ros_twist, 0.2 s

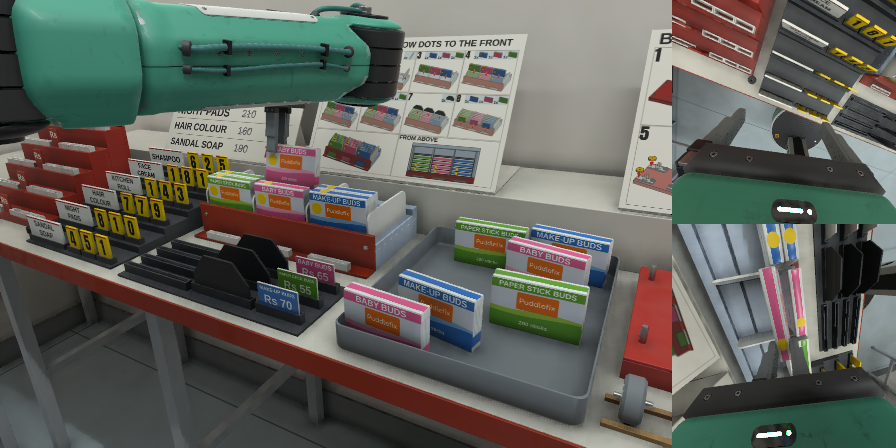R 671 -197 1007, -19 5 -98, -96 22 20, 18. L 557 249 1102, 0 0 -100, 0 -100 0, 110. Base. Camera -194 -627 1226, 87 32 -38, 33 -94 -5

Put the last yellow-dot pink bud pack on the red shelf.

right_twist: {linear: {x: 0.004, y: -0.001, z: -0.011}, angular: {x: 0.00, y: 0.00, z: 0.00}}
right_gripper: {position: 0.014}
left_twist: {linear: {x: 0.000, y: 0.000, z: 0.000}, angular: {x: 0.00, y: 0.00, z: 0.00}}
left_gripper: {position: 0.110}
cmd_vel: {linear: {x: 0.000, y: 0.000}, angular: {z: 0.00}}
